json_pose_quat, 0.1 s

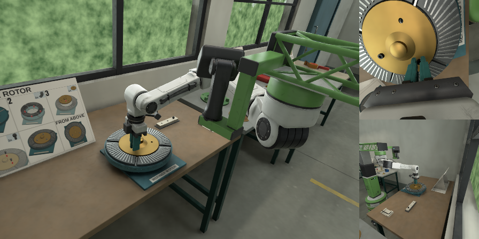R 809 123 87, 0 0 -100, -98 19 1, 11. Base. Camera 169 664 700, 54 -68 -49, -73 -67 13
{"arm": {"position": [0.809, 0.123, 0.087], "rotation": [0.001, 0.635, -0.772, -0.003], "gripper": 0.011}, "base": [0.000, 0.000, 0.000]}

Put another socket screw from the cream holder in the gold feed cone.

{"arm": {"position": [0.811, 0.124, 0.086], "rotation": [-0.003, 0.437, -0.899, 0.000], "gripper": 0.007}}
